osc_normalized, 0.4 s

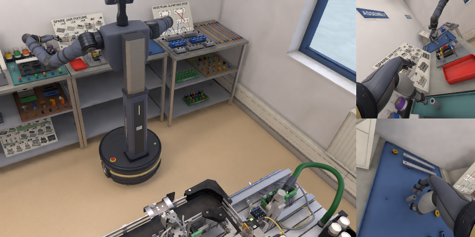R 557 -271 49, 0 -1 -100, 90 -44 0, 28, tips 16 26 124, 23 68 125, 6 69 126, -10 40 66, -21 39 60. L 581 328 143, 15 -48 -86, -25 83 -50, 96, tips 15 12 123, 21 -106 124, 4 -106 125, -13 -107 122, -28 -104 102. Base. Camera -1597 701 1247, 61 -45 -65, -53 -84 8

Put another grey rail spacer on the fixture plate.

[0.000, 0.000, 0.000, 0.000, 0.000, 0.000, 0.65, -0.004, 0.032, 0.000, 0.000, -0.048, 0.000, 0.000, -0.054, -0.004, 0.000, 0.000, 0.000, 0.000, 0.000, 0.000, 0.000, 0.000, 0.000, 0.000, 0.000, 0.000, -1.00, 0.000, 0.000, 0.000, 0.000, 0.000, 0.000, 0.000, 0.000, 0.000, 0.000, 0.000, 0.000, 0.000, 0.000, 0.000, 0.000, 0.000, 0.000]
